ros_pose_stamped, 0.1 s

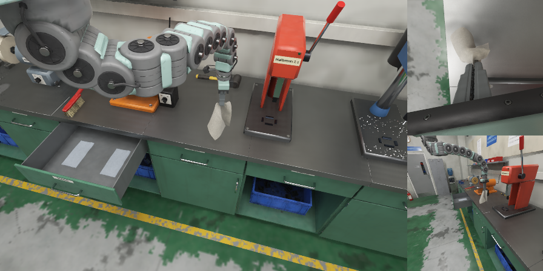R 696 75 1095, 0 0 -100, 69 72 0, 2. Base. Camera -8 -543 1876, 46 49 -74, 73 -69 0
pose: {position: {x: 0.6965, y: 0.0752, z: 1.0955}, orientation: {x: -0.374, y: -0.927, z: 0.000, w: 0.000}}
gripper: {position: 0.0023}
base: {forward: 0.0000, left: 0.0000, turn_left: 0.000}

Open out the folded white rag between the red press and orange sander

pose: {position: {x: 0.6973, y: 0.0754, z: 1.0961}, orientation: {x: -0.374, y: -0.928, z: 0.000, w: 0.000}}
gripper: {position: 0.0000}
base: {forward: 0.0397, left: 0.0212, turn_left: 0.000}
